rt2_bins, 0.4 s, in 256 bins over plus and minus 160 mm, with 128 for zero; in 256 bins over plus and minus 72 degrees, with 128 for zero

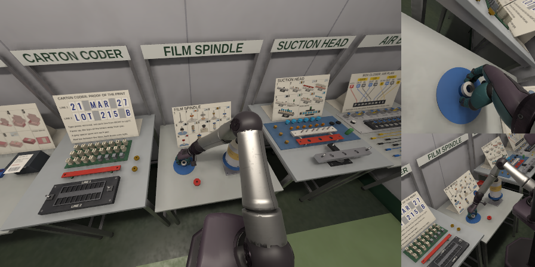R 436 381 19, 0 0 -100, -9 100 0, 39, tips 15 19 125, 24 73 125, 6 73 125, -10 40 66, -21 40 60. Base. Head 13 48. Camera 19 173 825, 65 15 -74, 22 -98 0

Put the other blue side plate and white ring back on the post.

0 128 128 129 128 128 128 210 130 149 121 127 117 125 128 118 124 128 128 126 128 128 126 128 128 128 128 128
